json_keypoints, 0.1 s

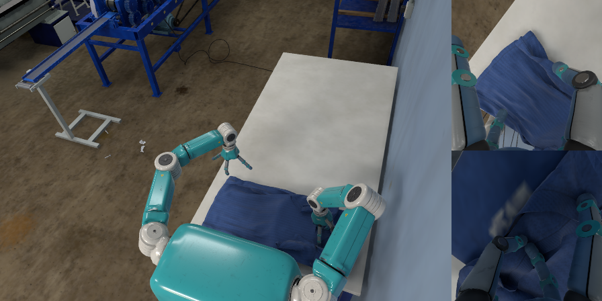R 456 -249 73, 0 -20 -98, 3 98 -20, 1, tips 0 -8 123, 84 0 117, 0 6 121, -90 0 114. L 581 217 198, 0 0 -100, 100 -2 0, 92, tips 0 53 124, 95 0 109, 0 -52 123, -95 0 109. Base. Camera -335 -261 1425, 59 32 -74, 37 -92 -11
{"right": {"points": [456.8, -224.7, 190.5, 456.2, -258.7, 75.0, 456.7, -238.5, 70.9], "thumb": [0.0, -8.2, 123.0], "index": [84.1, 0.0, 117.2], "middle": [0.0, 5.7, 121.5], "ring": [-89.7, 0.0, 114.0]}, "left": {"points": [581.2, 217.1, 318.1, 636.8, 216.0, 198.0, 524.8, 218.2, 198.3], "thumb": [0.0, 53.3, 123.6], "index": [95.3, 0.0, 109.5], "middle": [0.0, -52.2, 123.5], "ring": [-95.3, 0.0, 109.4]}, "base": [0.0, 0.0, 0.000]}

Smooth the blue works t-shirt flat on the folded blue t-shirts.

{"right": {"points": [456.3, -228.9, 189.0, 455.5, -264.4, 73.8, 456.1, -241.2, 69.1], "index": [84.2, 0.0, 116.9], "middle": [0.0, 8.4, 122.9], "ring": [-92.5, 0.0, 111.6]}, "left": {"points": [581.3, 217.1, 318.1, 636.9, 216.0, 197.9, 524.9, 218.2, 198.3], "thumb": [0.0, 53.4, 123.6], "index": [97.1, 0.0, 108.3], "middle": [0.0, -51.9, 123.4], "ring": [-96.9, 0.0, 107.9]}}
